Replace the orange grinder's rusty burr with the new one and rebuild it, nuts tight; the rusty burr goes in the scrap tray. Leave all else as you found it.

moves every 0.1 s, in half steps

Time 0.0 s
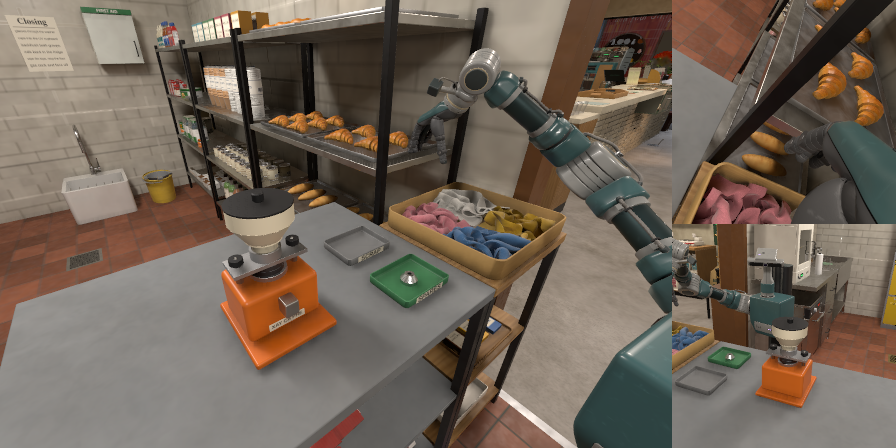C528 R558555447500600500453500588096t515488623i521606624m504606625r487607622l472604602e636553405

R499498496
R499496496
R500488497e498490501
R499476498e498478501
R498464497e498466501
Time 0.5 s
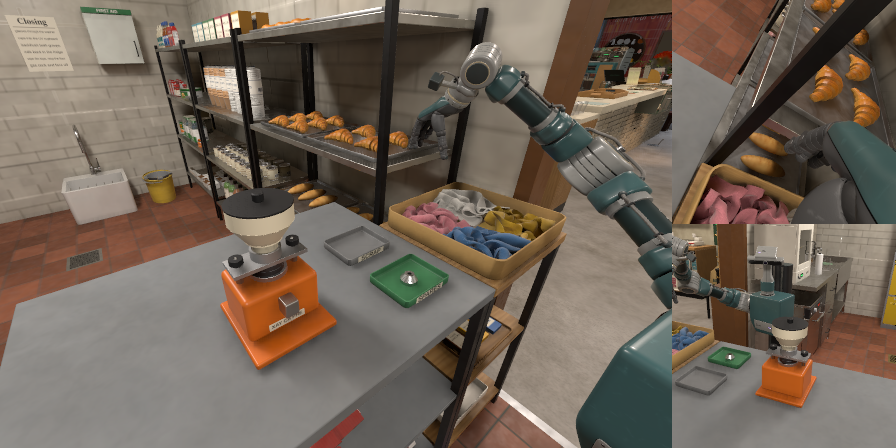C528 R558551447500600500453500588096t515488623i521606624m504606625r487607622l472604602e636551405

R499456496e497460500
R499448496e495454496
R500448497e495454496
R498454497e497458500
R499460498e500460503
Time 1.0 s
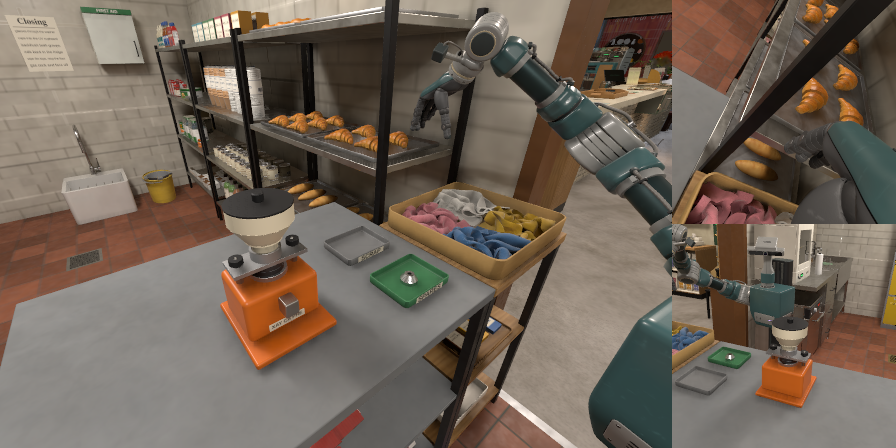C528 R558539447500600500453500588096t515488623i521606624m504606625r487607622l472604602e635539405

R499456498e498458501
R500454497e497456500
R499456496e500460500
R499458496e498460501
R500460497e500462503
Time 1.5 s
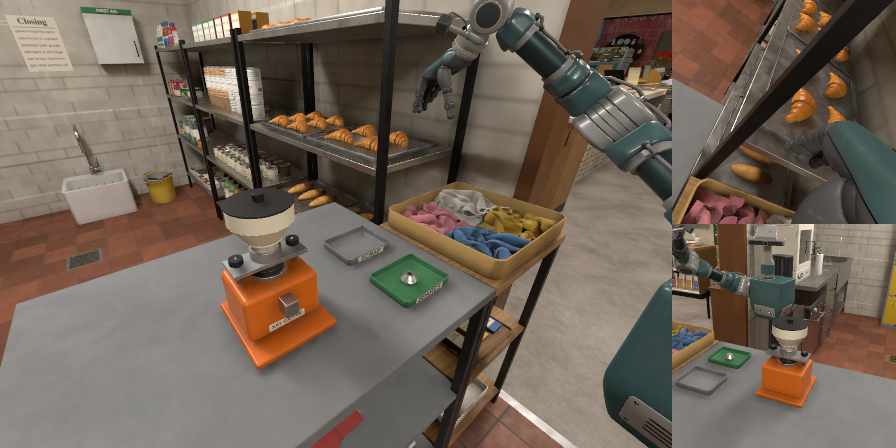C528 R558527447500600500453500588096t515488623i521606624m504606625r487607622l472604602e635527405

R500460497e500460503
R499456496e498458501
R498454497e497458500
R498456497e497458500
R499458496e500460500
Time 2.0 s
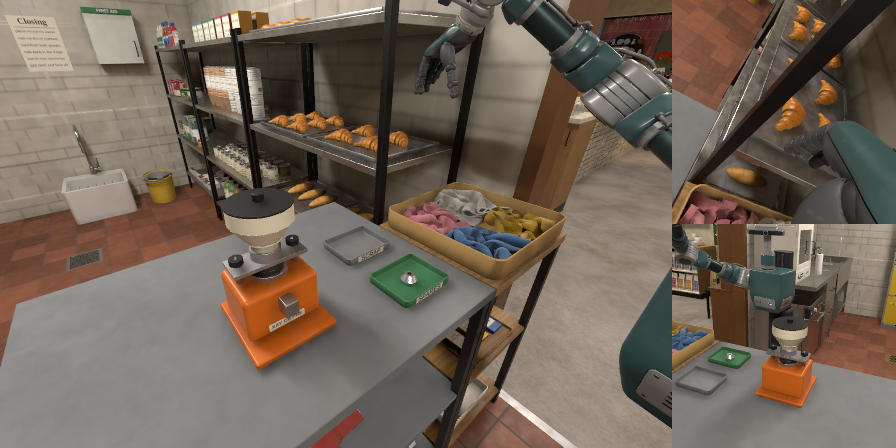C528 R558516447500600500453500588096t515488623i521606624m504606625r487607622l472604602e635516405

R499458496e500460500
R499458496e498460501
R499462496e500462503
R499472496e503470505
R499484498e503482505
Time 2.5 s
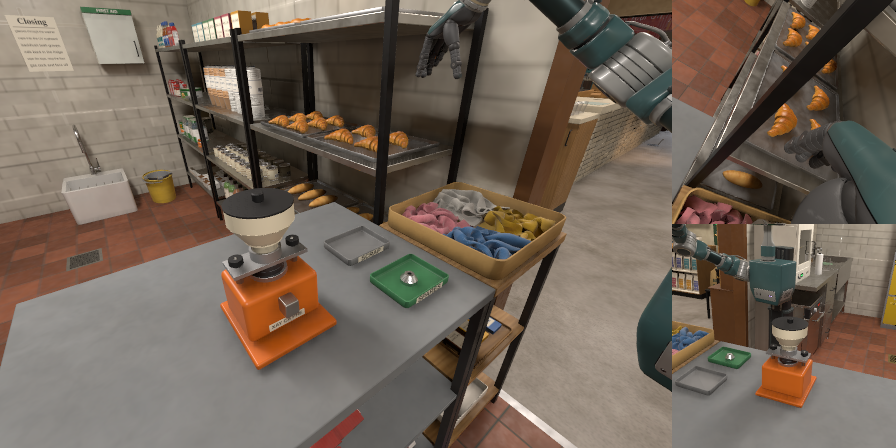C528 R558507447500600500453500588096t515488623i521606624m504606625r487607622l472604602e635506405

hold
hold
hold
hold
hold
B500501502
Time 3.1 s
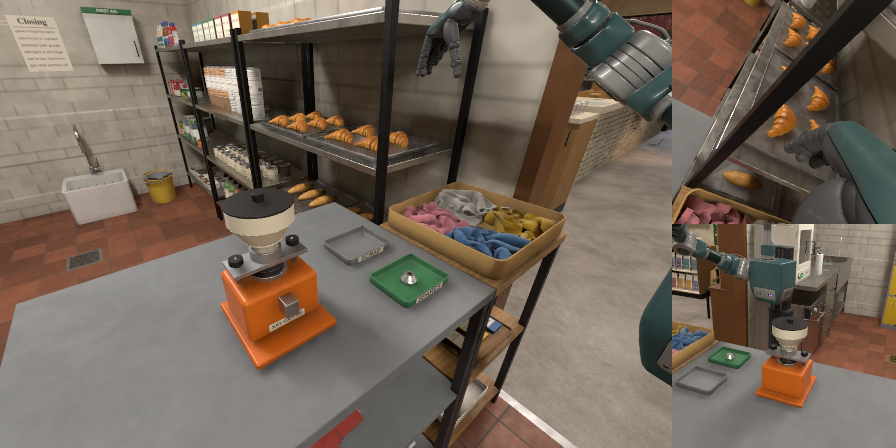C528 R558507447500600500453500588096t515488623i521606624m504606625r487607622l472604602e636505405

R499498496 B498505512
B496512528
B494519544
B492525557
B491529566
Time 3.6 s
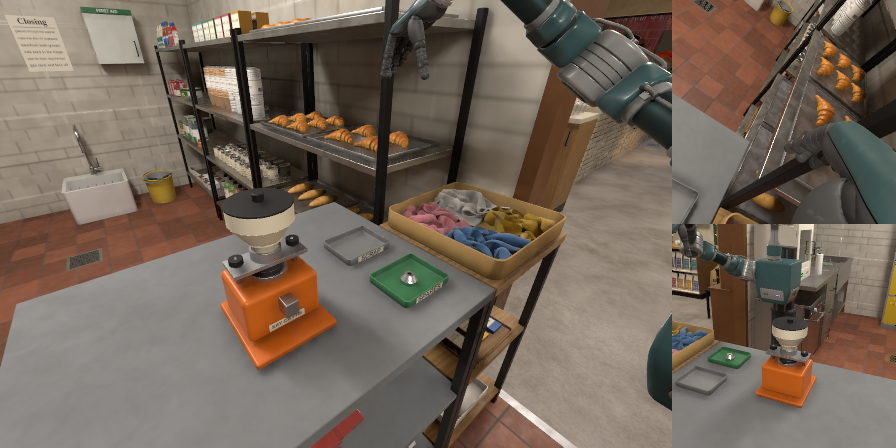C528 R531507430500600499441501581096t515488623i521606624m504606625r487607622l472604602e617505401

B490531570
B489531570
B489529566
B491525559
B493520548
